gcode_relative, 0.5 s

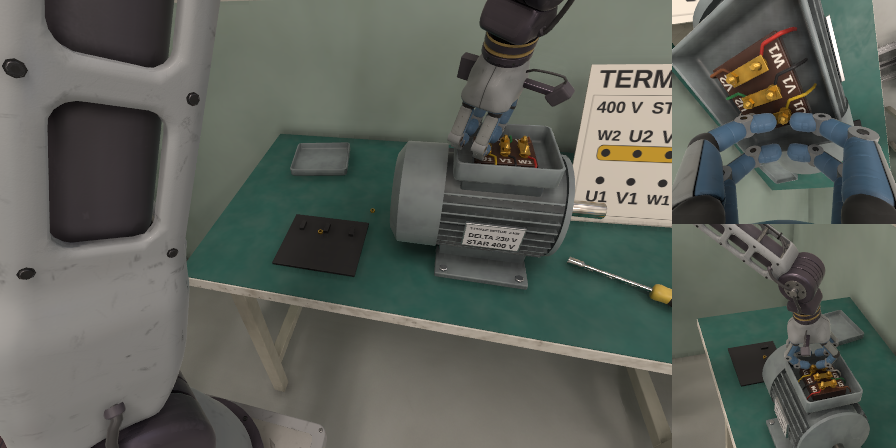R 813 -282 229, 23 5 -97, -90 40 -19, 13, tips 19 -15 131, 18 14 131, -18 11 130, -18 -11 130. Base. Camera 275 -215 535, 70 23 -68, 25 -96 -7

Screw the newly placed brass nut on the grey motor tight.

G91 G1 X-1.1 Y0.9 Z4.1 A0.0 B0.0 C8.5 S11.2
M100 (index) 0.0 -1.4 -0.9
M100 (middle) 0.0 1.1 0.9
M100 (ring) 0.0 -1.1 0.9
